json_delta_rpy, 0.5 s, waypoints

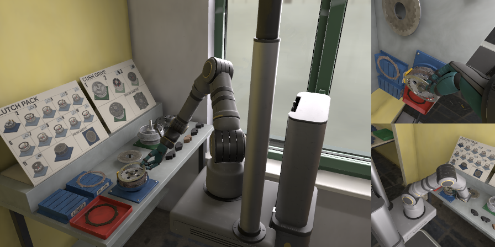R 425 -56 89, 43 90 -11, -1 -12 -99, 0, tips 13 34 104, 20 44 105, 6 44 105. Base. Camera -181 780 744, 40 -81 -42, -90 -43 -2

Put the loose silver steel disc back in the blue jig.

{"arm": {"position": {"x": -0.4, "y": -0.4, "z": -3.6}, "rotation": {"roll": -4.3, "pitch": 1.9, "yaw": -0.1}, "thumb": {"thumb_x": 0.3, "thumb_y": 8.8, "thumb_z": -2.9}, "index": {"index_x": -0.8, "index_y": -3.4, "index_z": -1.2}, "middle": {"middle_x": -1.0, "middle_y": -2.0, "middle_z": -1.0}}}
